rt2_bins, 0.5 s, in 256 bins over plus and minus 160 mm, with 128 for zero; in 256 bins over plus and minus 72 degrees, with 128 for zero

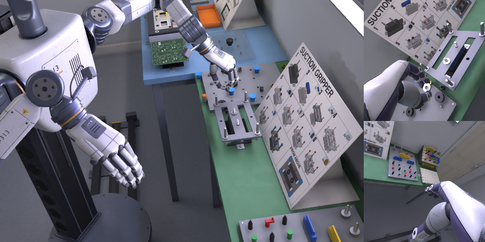R 478 -262 1129, 0 0 -100, 100 0 0, 96, tips 15 -12 123, 21 106 124, 4 106 125, -13 107 122, -28 104 102. L 464 345 928, 0 0 -100, -100 -10 0, 14, tips 15 -34 123, 24 -63 125, 6 -61 125, -10 -43 56, -22 -41 51. Base. Camera 934 -709 1754, -40 65 -64, 89 45 -10

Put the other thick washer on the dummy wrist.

0 128 128 128 128 128 128 0 128 128 128 128 128 128 128 128 128 128 128 128 128 128 128 186 55 149 129 128 154 254 128 128 128 128 128 128 128 128 128 128 128 128 128 128 128 128 128 128
